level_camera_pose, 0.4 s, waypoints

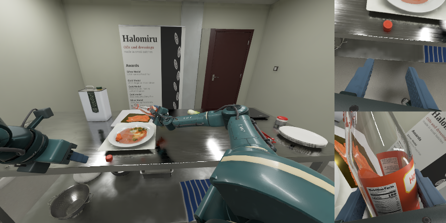R -90 298 711, -51 4 86, 39 -88 27, 65. L -283 267 267, 5 82 57, 100 -1 -9, 50. Camera 439, 0 39 92, 100 0 0
R478575428449504586539412527065 L429567317505582557600499491050

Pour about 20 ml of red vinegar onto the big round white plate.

R482571428451505587561431538055
